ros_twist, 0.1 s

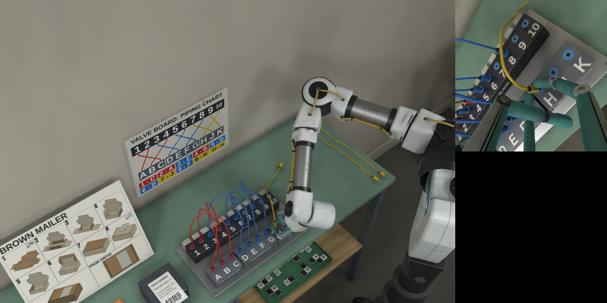R 470 -64 84, 50 -31 -81, -73 34 -59, 38, tips 0 54 154, 11 3 200, -11 2 200. Base. Camera 271 938 1565, 23 -63 -74, -95 -32 -2

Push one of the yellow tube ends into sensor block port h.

twist: {linear: {x: -0.004, y: -0.003, z: -0.016}, angular: {x: 0.00, y: 0.00, z: 0.00}}
gripper: {position: 0.023}
thumb: {thumb_x: 0.000, thumb_y: 0.000, thumb_z: 0.000}
index: {index_x: 0.000, index_y: 0.000, index_z: 0.000}
middle: {middle_x: 0.000, middle_y: 0.000, middle_z: 0.000}
cmd_vel: {linear: {x: 0.000, y: 0.000}, angular: {z: 0.00}}
